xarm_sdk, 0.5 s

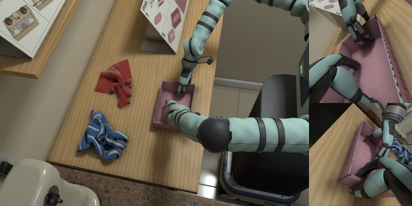R 481 -68 27, -5 -11 -99, 36 93 -12, 31, tips 13 25 105, 18 61 106, 4 76 105. L 517 67 12, 2 -2 -100, -51 86 -3, 81, tips 13 7 102, 18 -90 104, 4 -88 106. Base. Camera 384 588 1038, 19 -47 -86, -97 -22 -9
right.set_servo_cartesian([481.4, -68.2, 26.8, -173.1, -0.2, 158.9])
right.set_gripper_position(331)
right.move_thumb(13.1, 24.7, 104.8)
right.move_index(17.8, 60.9, 105.8)
right.move_middle(3.6, 76.5, 105.2)
left.set_servo_cartesian([516.5, 66.7, 12.4, -178.3, 0.5, -149.1])
left.set_gripper_position(850)
left.move_thumb(12.8, 7.1, 102.4)
left.move_index(17.6, -89.6, 104.0)
left.move_middle(3.6, -88.4, 105.6)
base.move(0.0, 0.0, 0.0)

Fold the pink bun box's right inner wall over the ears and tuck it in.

right.set_servo_cartesian([482.1, -68.0, 23.0, -173.0, -0.3, 158.9])
right.set_gripper_position(247)
right.move_thumb(13.1, 33.1, 104.9)
right.move_index(17.7, 59.3, 105.6)
right.move_middle(3.5, 76.7, 105.2)
left.set_servo_cartesian([514.2, 69.3, 1.2, -180.1, -0.1, -149.0])
left.set_gripper_position(723)
left.move_thumb(14.7, 6.3, 103.0)
left.move_index(17.6, -89.8, 104.3)
left.move_middle(3.6, -77.1, 106.6)
base.move(0.1, 0.0, 0.0)
